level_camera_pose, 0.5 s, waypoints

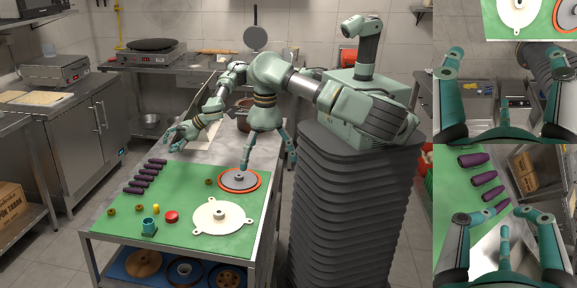R -212 676 1294, -77 64 5, -21 -32 93, 35, tips 0 -26 147, 22 13 147, -22 13 146. L 115 476 843, 0 100 0, -26 0 97, 142, tips 0 82 147, 71 -41 147, -71 -41 147. Base. Camera 779, -1 46 89, 100 3 0
R447669573423564505479468593035t500500500i500500500m500500500 L529619461500600500474500597142t500500500i500500500m500500500 B500500500

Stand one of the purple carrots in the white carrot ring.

R446679573421561504474461588035m500500501
